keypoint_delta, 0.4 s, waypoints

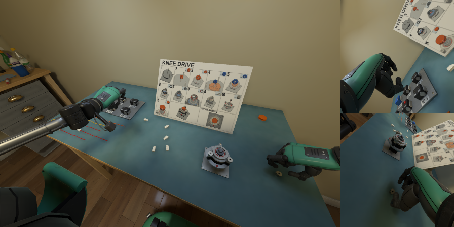R 358 422 153, -3 100 1, -81 -3 58, 15, tips 17 26 107, 17 68 108, 6 43 74, -10 40 66, -21 39 60. L -253 312 449, -8 70 71, -52 58 -63, 9, tips 18 -30 107, 18 -64 108, 6 -44 74, -10 -40 66, -22 -39 59. Base. Head 22 36. Camera 453, -3 68 74, 100 5 0

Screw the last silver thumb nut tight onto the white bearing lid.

R503539504497499500504500495t500500500i500499500m500500499r500500500l500500500 L500500500502498503498503497t501500500i500500500m500500500r500500500l500500500 B500500500
